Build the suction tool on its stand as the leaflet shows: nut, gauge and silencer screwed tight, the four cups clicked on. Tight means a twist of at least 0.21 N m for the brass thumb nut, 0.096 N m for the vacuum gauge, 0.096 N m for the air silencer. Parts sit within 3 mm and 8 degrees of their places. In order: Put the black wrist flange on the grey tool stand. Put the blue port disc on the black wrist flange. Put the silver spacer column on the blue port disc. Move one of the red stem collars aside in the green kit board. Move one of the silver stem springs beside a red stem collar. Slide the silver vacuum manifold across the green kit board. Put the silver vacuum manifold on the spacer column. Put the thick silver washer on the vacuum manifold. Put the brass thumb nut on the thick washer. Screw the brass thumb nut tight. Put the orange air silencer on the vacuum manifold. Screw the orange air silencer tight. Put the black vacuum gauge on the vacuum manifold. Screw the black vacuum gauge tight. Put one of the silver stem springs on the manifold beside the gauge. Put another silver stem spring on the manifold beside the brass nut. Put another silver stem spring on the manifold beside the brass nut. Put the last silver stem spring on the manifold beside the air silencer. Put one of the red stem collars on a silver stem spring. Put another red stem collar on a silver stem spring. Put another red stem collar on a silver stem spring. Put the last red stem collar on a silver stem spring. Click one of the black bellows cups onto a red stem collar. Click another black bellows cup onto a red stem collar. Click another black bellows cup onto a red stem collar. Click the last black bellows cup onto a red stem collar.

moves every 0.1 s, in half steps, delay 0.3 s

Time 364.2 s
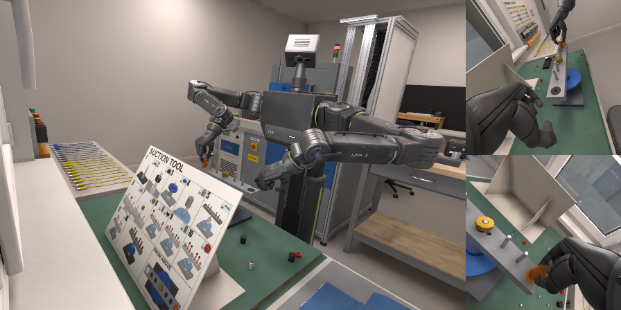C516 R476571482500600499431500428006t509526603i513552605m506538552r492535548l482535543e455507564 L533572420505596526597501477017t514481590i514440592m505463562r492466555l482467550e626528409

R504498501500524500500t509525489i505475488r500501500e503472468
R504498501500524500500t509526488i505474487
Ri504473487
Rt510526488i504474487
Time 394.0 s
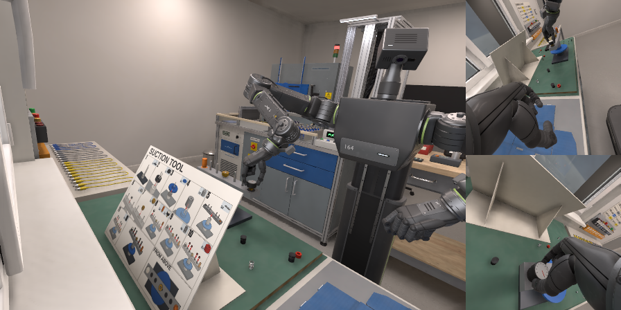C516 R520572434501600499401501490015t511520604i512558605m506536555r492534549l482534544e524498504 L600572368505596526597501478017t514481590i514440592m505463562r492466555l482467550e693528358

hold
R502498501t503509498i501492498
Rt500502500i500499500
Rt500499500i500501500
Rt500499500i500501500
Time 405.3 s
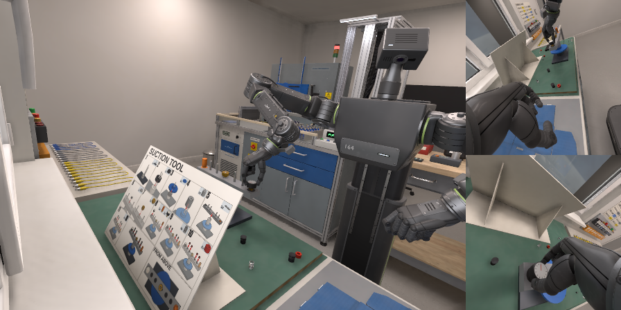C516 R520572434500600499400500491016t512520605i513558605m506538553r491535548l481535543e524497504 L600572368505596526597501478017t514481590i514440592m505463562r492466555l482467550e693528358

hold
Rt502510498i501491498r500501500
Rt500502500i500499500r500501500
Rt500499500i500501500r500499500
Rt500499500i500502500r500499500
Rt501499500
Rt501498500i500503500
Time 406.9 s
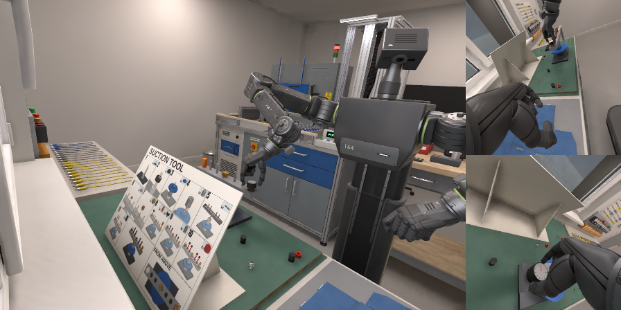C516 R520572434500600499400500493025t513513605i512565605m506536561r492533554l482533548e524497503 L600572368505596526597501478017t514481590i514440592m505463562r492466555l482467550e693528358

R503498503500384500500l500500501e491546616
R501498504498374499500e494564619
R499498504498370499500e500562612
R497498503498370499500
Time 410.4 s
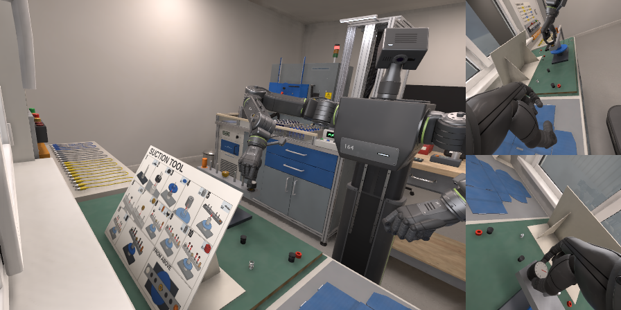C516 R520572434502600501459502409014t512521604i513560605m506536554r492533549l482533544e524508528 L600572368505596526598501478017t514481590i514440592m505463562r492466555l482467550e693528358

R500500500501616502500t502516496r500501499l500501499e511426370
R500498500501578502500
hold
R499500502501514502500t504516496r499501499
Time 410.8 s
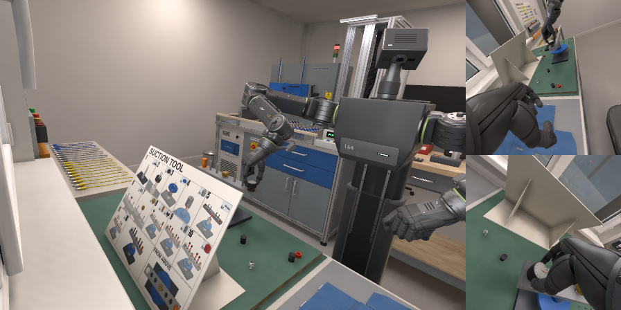C516 R520572434502600498405501468015t512520605i513559605m506537553r492534548l482534543e522505514 L600572369505596526597501478017t514481590i514440592m505463562r492466555l482467550e693528358

hold
hold
hold
Rt504514497i501488497
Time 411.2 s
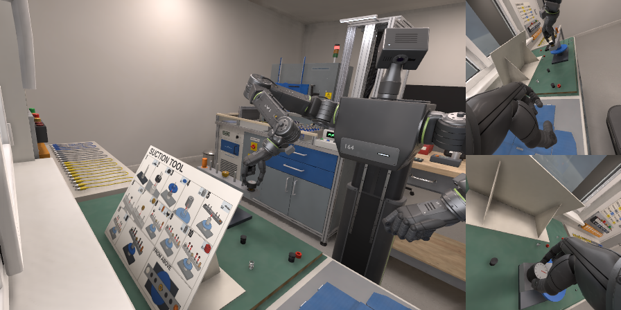C516 R520572434501600498400500492016t511520605i513558605m506537553r492535547l482535543e524498504 L600572368505596526597501478017t514481590i514440592m505463562r492466555l482467550e693528358

Rt501506499i500495499
Rt500499500i500501500
Rt500499500
Rt500499500i501502500
Rt500498500i500502500
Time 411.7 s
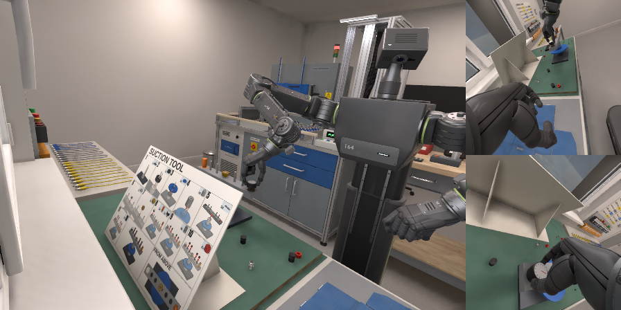C516 R520572434500600499400500493016t512519605i513558605m506537553r491536547l482535543e524498503 L600572368505596526598501478017t514481590i514440592m505463562r492466555l482467550e693528358

Rt500496500i500505500
Rt501495500m500499504r500498502l500499501
Rt501497500m500499506r500498505l500498505
Rt501499500m500499506r500499504l500499504
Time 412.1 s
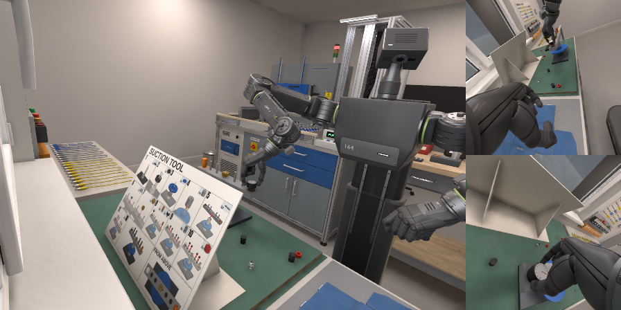C516 R520572434500600499400500493020t512516605i513561605m506537553r491536547l482535543e524498503 L600572368505596526598501478017t514481590i514440592m505463562r492466555l482467550e693528358

Rt500501500m500500505r500500503l501498503
Rr500500502l501500503
R501498502500498500500m500500502l501500503e503494497
R501498502500468500500r500500502e503486519
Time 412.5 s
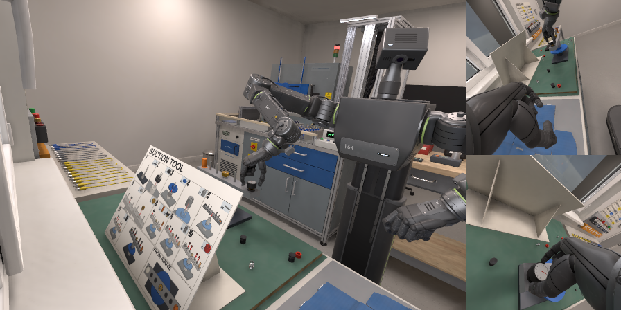C516 R520572434500600499400500493025t513513605i513565605m506536559r491534551l481533546e524498503 L600572368505596526597501478017t514481590i514440592m505463562r492466555l482467550e693528358

R501498502500428500500
R501498502500394500500m500500501r500500502e494526596
R501498504500376500500e494556621
R500498506500372500500
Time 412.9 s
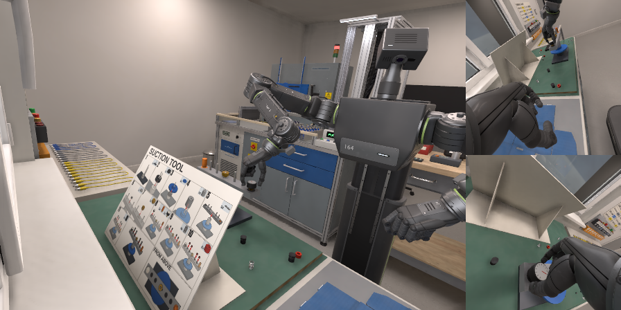C516 R520572434500600499401500484024t512513605i513565605m506536562r491534553l482533549e524497503 L600572368505596526597501478017t514481590i514440592m505463562r492466555l482467550e693528358

R498498506498370499500r500500501e506548597
R499498504498372499500
R499496502496376499500
R496494499494380500500e500532516
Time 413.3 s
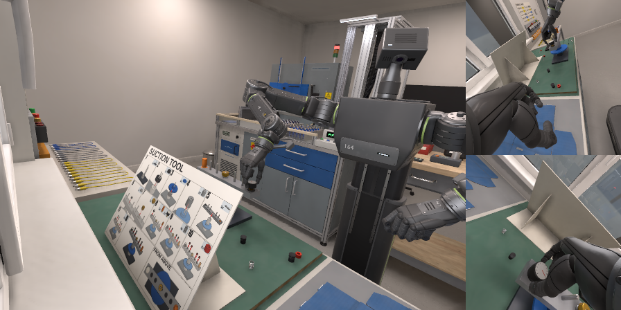C516 R520572434501600501433502426024t512513605i513565605m506536562r491534555l482533550e523502520 L600572369505596526598501478017t514481590i514440592m505463562r492466555l482467550e693528358

R496494499494380498500
R499496498494400498500
R501496498495434496500
hold
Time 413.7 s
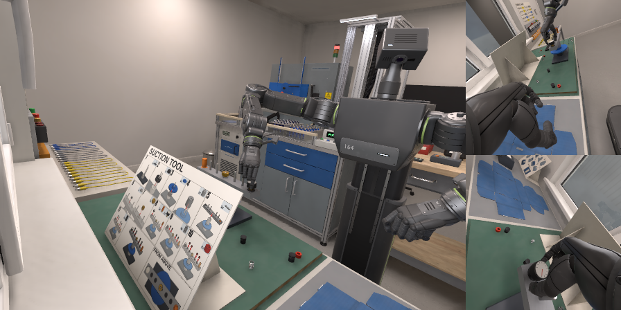C516 R520572434500600503496503400024t512513605i513565605m506536562r491534555l482533550e524506528 L600572368505596526598501478017t514481590i514440592m505463562r492466555l482467550e693528358

hold
R503498503
hold
Rt500504500i499497500
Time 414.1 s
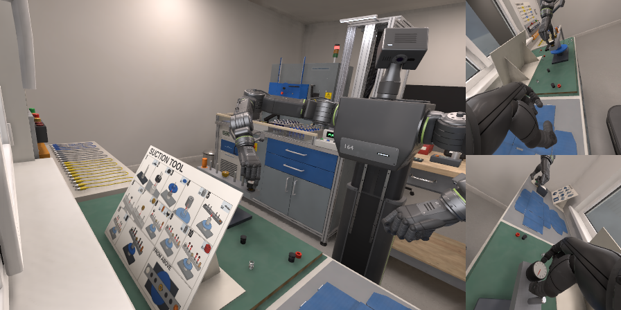C516 R519572434501600501532500405024t512513605i513565605m506536562r491534555l482533550e523512526 L600572368505596526597501478017t514481590i514440592m505463562r492466555l482467550e693528358

R503500503t500506500i499495500
Ri500495500
Rt500505500i500494500
R503500503499506502500t500502499i500497499
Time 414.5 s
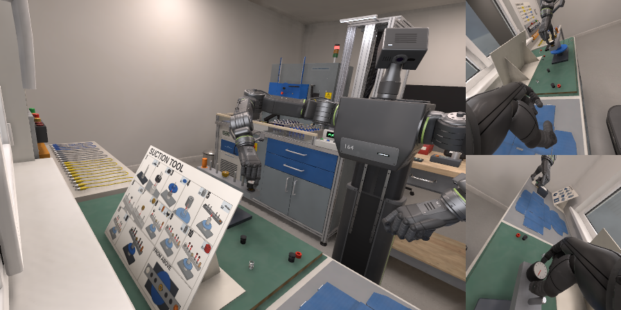C516 R519572434501600500533500405022t512515605i513563605m506536562r491534555l482533550e523512526 L600572368505596526598501478017t514481590i514440592m505463562r492466555l482467550e693528358

R501500502499538502500t501507498i501492498m500500499r500500499
R501500502502576501500t501512497i502487497m500500497r500500497l500500498
R503500503500604500500t502514496i503485496
R503498503500618500500t501513497i502485496m500500497e502492507
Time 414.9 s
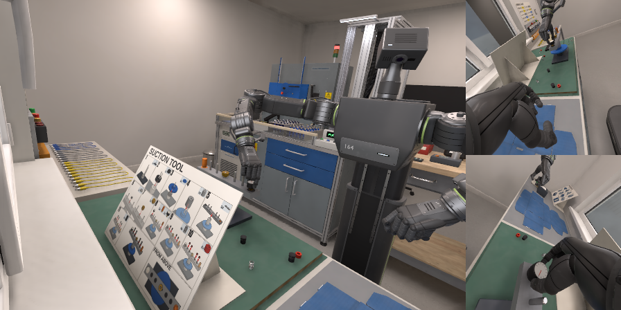C516 R520572434501600501531500405016t512519605i512560605m506536562r491534555l482533550e523512527 L600572368505596526598501478017t514481590i514440592m505463562r492466555l482467550e693528358

R503498503498624501500i502484496m500500497r500500498l501500498
R502498501498628501500t503512497i501484496r500500498
R500498500497630503500m500500497r500500498l501500498e486494438
R502498501497630503500e487482405
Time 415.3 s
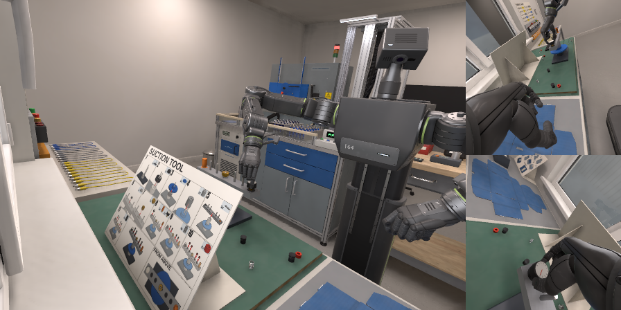C516 R520572434501600502476502403014t511522604i513560605m506536559r491534553l482533548e524509529 L600572368505596526598501478017t514481590i514440592m505463562r492466555l482467550e693528358

R502498501499630504500m500500497r500500498l500500498e493450382
R502498501499628502500e507426363
R502498501501598502500e513428383
Rm500501499r500501498l500501499
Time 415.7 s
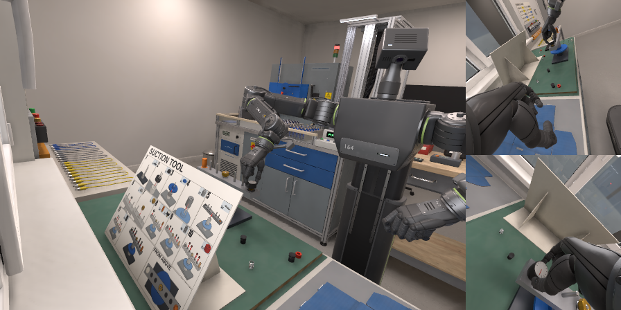C516 R520572434502600500423501436014t513521604i512560605m506536556r492533551l483533546e523509522 L600572368505596526597501478017t514481590i514440592m505463562r492466555l482467550e693528358

R501498502503524503500
hold
hold
Rm500501499r500501499l500501499
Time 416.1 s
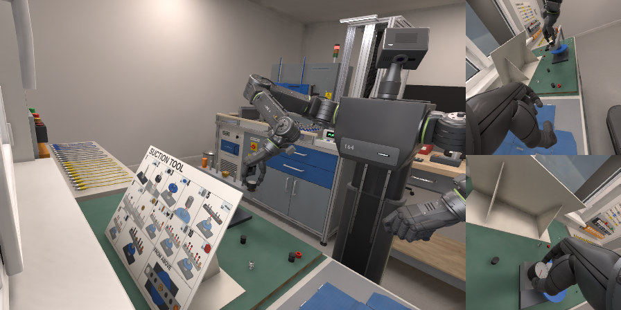C516 R520572434501600499400501491014t512521604i512559605m506537554r492534549l482534544e523499504 L600572368505596526597501478017t514481590i514440592m505463562r492466555l482467550e693528358

R501498502500500500500t501508498i502491498
Rt500501500i500498500m500499500r500500501l500499500
Rt500499500i500501500m500499501r500499501l500499501
Rt500499500i500501500
Rt500498500i500502500
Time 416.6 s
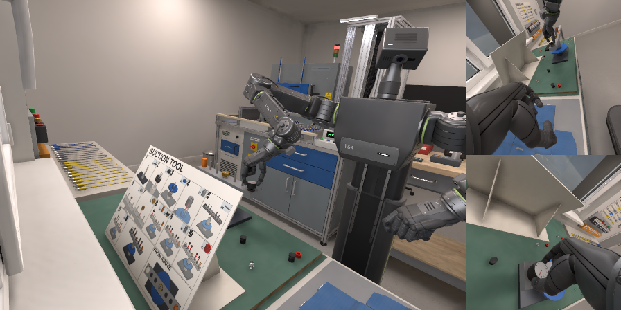C516 R520572434500600499400500493016t513520604i512560605m506538553r492535547l482535543e524498503 L600572368505596526598501478017t514481590i514440592m505463562r492466555l482467550e693528358

Rt500498500i500502500
Rt500496500i500504500
Rt500496500i500502500m500500502r500500501l501500501
Rm500500505r500500503l500500501
Rt500498500r500499503l501499504
Ri500501500m500500505r500500505
Rm500500504l500500503
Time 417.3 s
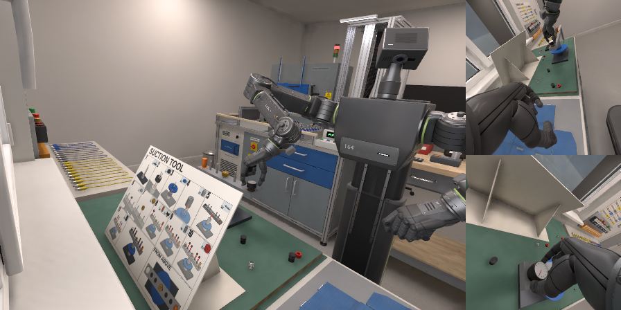C516 R520572434500600499400500493023t512515604i512564605m506537555r492534549l482534544e524498503 L600572368505596526598501478017t514481590i514440592m505463562r492466555l482467550e693528358

R499498502500486500500l500500502e502490507
R499498502500448500500r500500502e501488540
R501498502500410500500l500500501
R503500503500384500500m499500501l500500501e492546612
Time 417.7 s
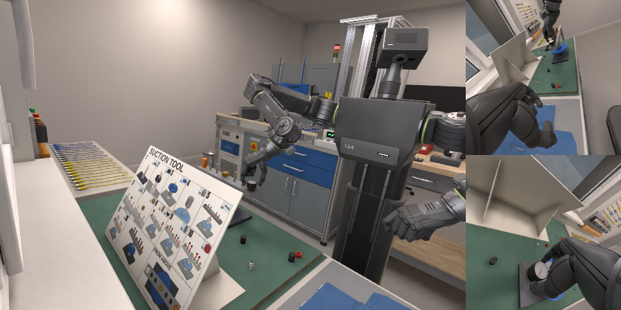C516 R520572434500600499400500493024t512514604i512565605m506537560r492533554l482533548e524498503 L600572368505596526598501478017t514481590i514440592m505463562r492466555l482467550e693528358

R501498504498374499500
R498498506498370499500m500500501e502562613
R496498505498370499500
R499498504498374499500
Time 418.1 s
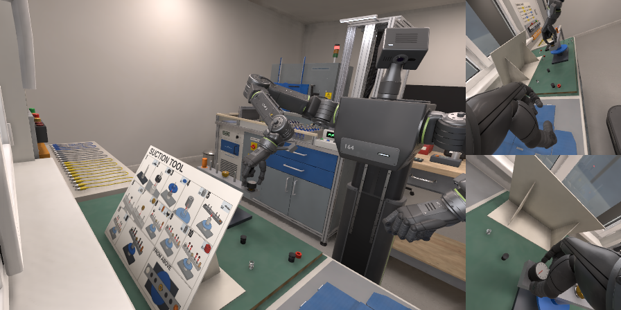C516 R520572434501600500411501455024t512514604i512565605m505537562r492533555l482533549e524498512 L600572368505596526597501478017t514481590i514440592m505463562r492466555l482467550e693528358

R498496499496378501500e503520526
R498496499494380498500e496536505
R498496499494386498500
R501496498494416498500
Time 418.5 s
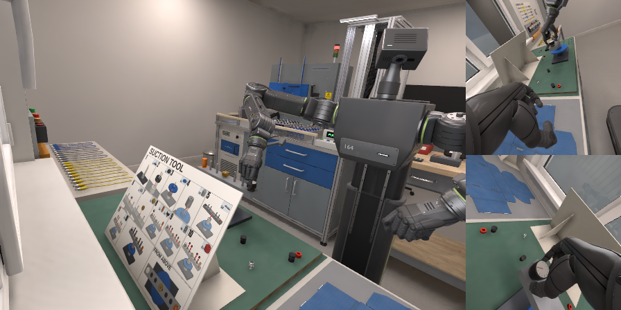C516 R520573435501600503463503407024t512514604i512565605m505537563r492533555l482533550e524505527 L600572368505596526598501478017t514481590i514440592m505463562r492466555l482467550e693528358

R504496499494452498500
hold
hold
hold
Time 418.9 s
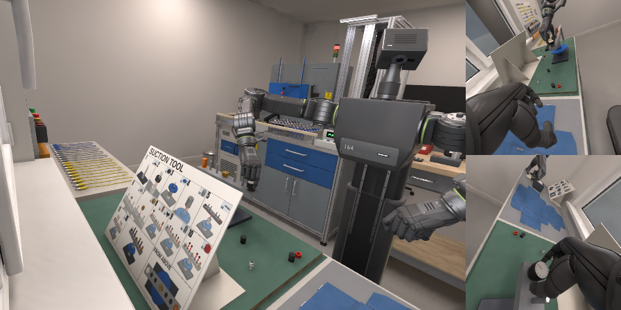C516 R520572434500600501528501404024t512514604i512565605m505537563r492533555l482533550e524510527 L600572368505596526598501478017t514481590i514440592m505463562r492466555l482467550e693528358

hold
R498500501t500505500i500495500
hold
Ri500495500
R500498500500506500500t500504500i500495500
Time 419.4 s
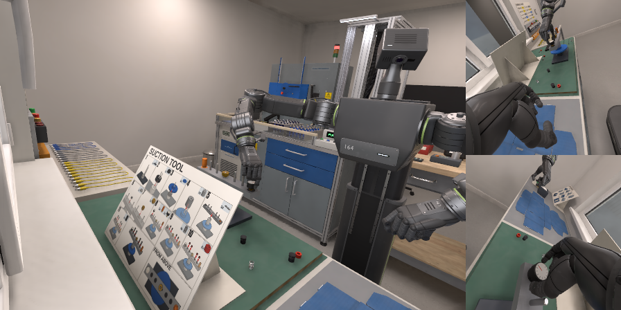C516 R520572434500600500533500405024t512514604i512565605m505537563r492533555l482533550e523512527 L600572368505596526598501478017t514481590i514440592m505463562r492466555l482467550e693528358

R500498500502538501500i500499500
R501500502502576501500t500499500i500498500
R503500503500604500500t501505499i501493499m500500499r500500499e506486516
R505498504498618499500t501511498i502487497m500500497r500500498l500500498
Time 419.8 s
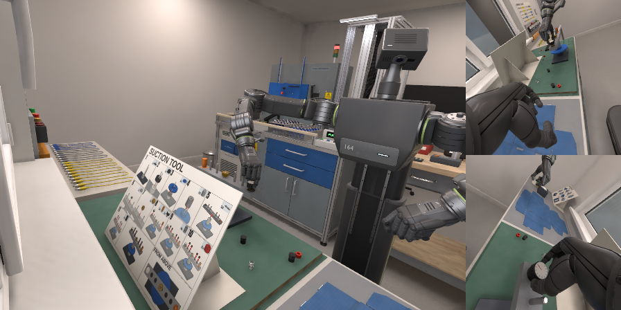C516 R520572434501600500532500405018t512518604i512561605m506537563r492533555l482533550e523512527 L600572368505596526597501478017t514481590i514440592m505463562r492466555l482467550e693528358

R504496501498624501500t501514497i502484496r500500497l501500498
R500496500498628501500t502512497i502484496m500500497
R500496500497630503500t502513497i502483496m500500497r500500498l501500498e487494434
R501496498497630503500r500500498e488476409
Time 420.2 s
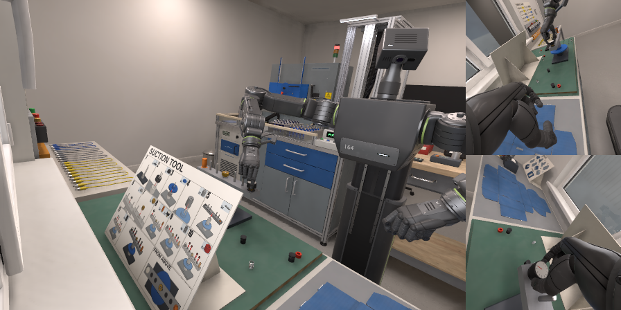C516 R520573434501600502484502401015t512521604i512560606m506537562r492534555l482533549e524509529 L600572368505596526598501478017t514481590i514440592m505463562r492466555l482467550e693528358

R501496498499630504500m500500497r500500498l500500498e496444381
R501496498499628502500r500500498l500500498e509418363
R500496500501598504500e513428385
R499496502501558504500t503515496m500500498r500500498l500500498
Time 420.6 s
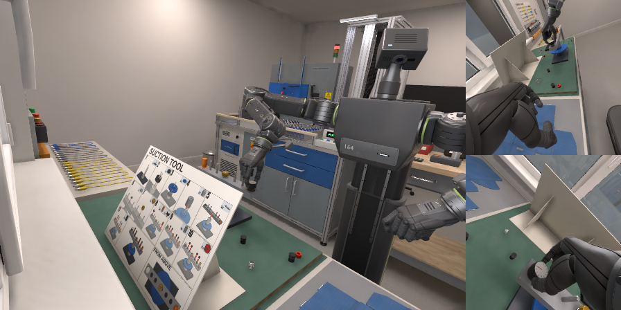C516 R520573434502600501429502429014t513521604i513559605m506537558r492533552l483533547e523509521 L600572368505596526597501478017t514481590i514440592m505463562r492466555l482467550e693528358

hold
R499496504502508501500
Rt504515496m500501498r499501499l500501499
Rt503511497i501490497
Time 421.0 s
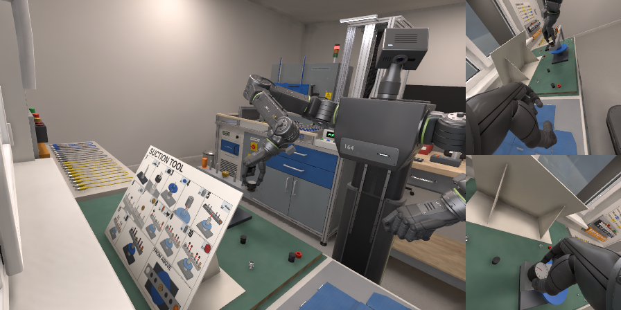C516 R520572434501600498401501486015t511520604i513558605m506537556r492533550l482533545e524498504 L600572368505596526597501478017t514481590i514440592m505463562r492466555l482467550e693528358

Rt503509498i501492498
Rt501506499i500495499
Rt500501500i500499500m500500501
Rt499500500i500501500l500499500
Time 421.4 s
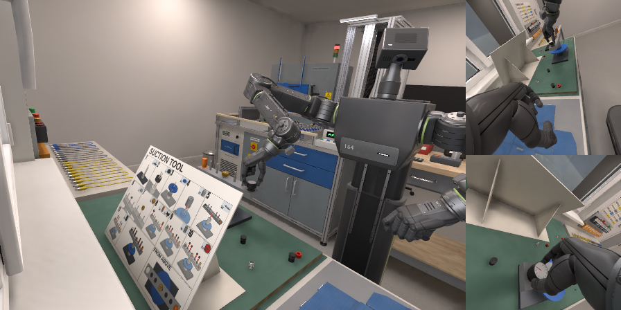C516 R520572434500600499400500493016t512519604i513558605m506538553r492534548l482534543e524498503 L600572368505596526598501478017t514481590i514440592m505463562r492466555l482467550e693528358

Rt500499500i501501500r501500500
Rt500499500i500502500
Rt500498500i500503500
Rt501495500i500505500m500499502r500500502l501500501
Rt501496500m500499505l501500504
Rt501498500m500499506r499500504
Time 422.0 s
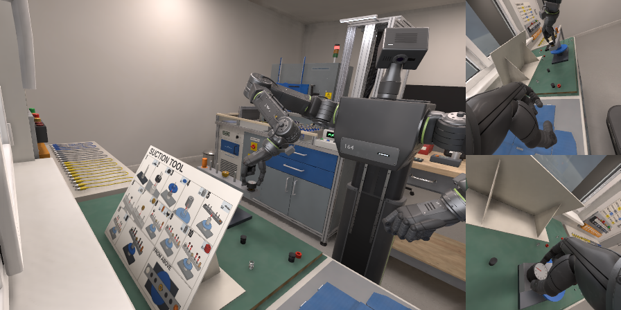C516 R520572434500600499400500493020t512517605i513560606m506538554r492534548l482533543e524497503 L600572368505596526598501478017t514481590i514440592m505463562r492466555l482467550e693528358

Rm500500505
Rm500500504
Rr500500502l500500501
R501500502500486500500l500500501e503490505
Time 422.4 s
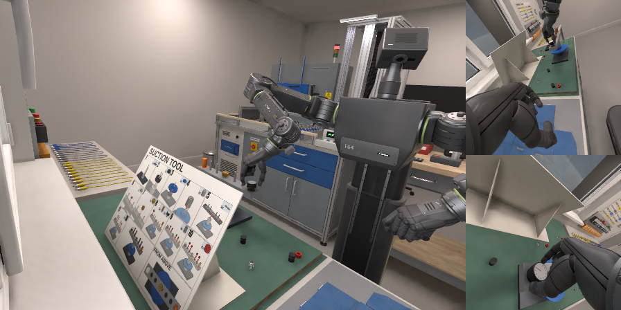C516 R520572434500600499400500493025t513513605i513565606m506537559r492534551l482533547e524497503 L600572368505596526598501478017t514481590i514440592m505463562r492466555l482467550e693528358

R499500502500448500500r500500502l500500501e502488538
R501500502500410500500r500500502l500500501e497506578
R501500502498384499500l500500501e492548612
R503500505498374499500l500500501e496560621
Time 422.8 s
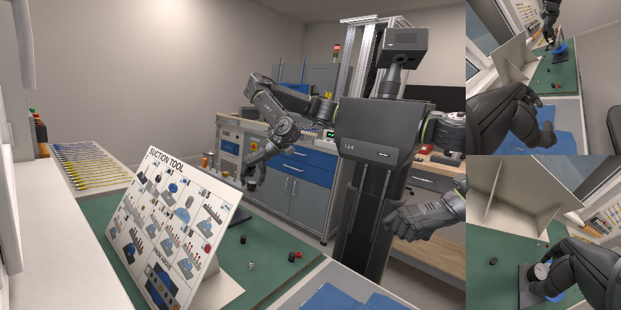C516 R520572434500600499401500489025t513513605i513565606m506537562r492534554l482533548e524497503 L600572368505596526597501478017t514481590i514440592m505463562r492466555l482467550e693528358

R498498506498370499500e503556611
R498498506498370499500
R499496504498374499500
R499496502496378501500e503518526
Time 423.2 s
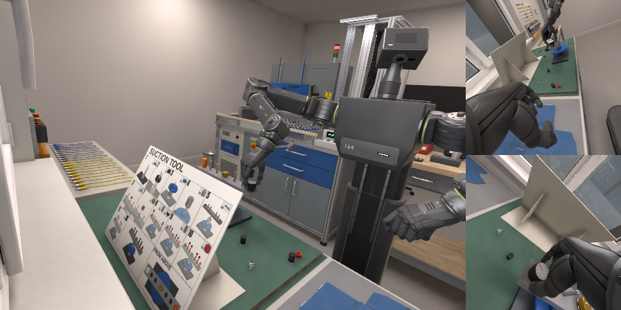C516 R520573434502600501426502433025t513513605i513565606m506537562r492534555l482533549e523501517 L600572368505596526598501478017t514481590i514440592m505463562r492466555l482467550e693528358

R498494499494382500500e496540507
R499496498494386498500
R501496498494416498500
R502496499495450496500
